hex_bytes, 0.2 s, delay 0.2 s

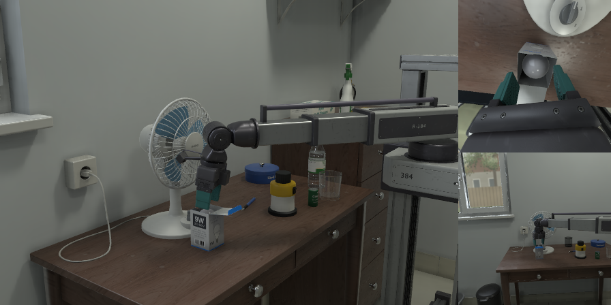R -60 437 1278, -15 99 5, 32 0 95, 63. Camera 1331, 0 23 97, 100 0 0

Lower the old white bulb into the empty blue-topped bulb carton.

82A7FF704800809800542
